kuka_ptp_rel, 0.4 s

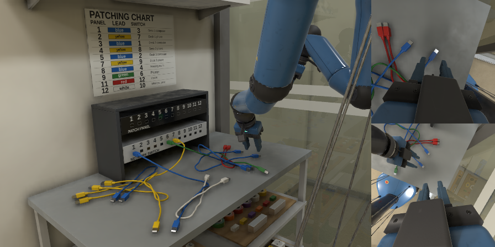R joints 33 -7 136 17 -111 -61, 387 -342 265, 38 8 -92, 57 -80 17, 24. L joints -44 25 54 22 -56 -47, 449 -233 57, 7 -49 -87, -99 -14 0, 39. Torso joints 800. Base. Camera -139 761 437, 67 -70 -24, -73 -69 -4

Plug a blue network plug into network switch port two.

R: PTP_REL {A1 -0.03, A2 -0.11, A3 0.18, A4 -0.02, A5 -0.02, A6 0.03}
L: PTP_REL {A1 -0.41, A2 7.99, A3 -20.77, A4 8.13, A5 12.29, A6 -10.61}
